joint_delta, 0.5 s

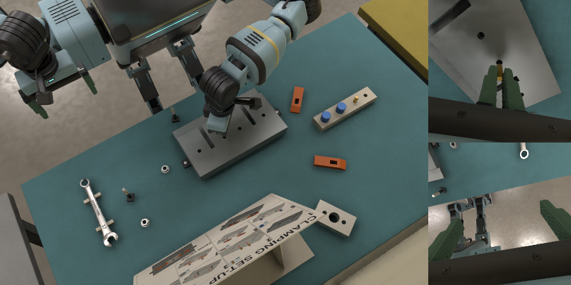R joints 32 127 37 111 138 -103 40, 343 -336 296, 0 0 -100, 0 -100 0, 110. L joints 141 7 -99 86 -71 85 -59, 496 -27 83, 1 0 -100, 70 -71 0, 9. Torso joints 331. Base. Camera 928 -245 1002, -40 17 -90, 51 86 -6

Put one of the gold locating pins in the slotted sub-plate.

L485500492501490490499499 B500500500
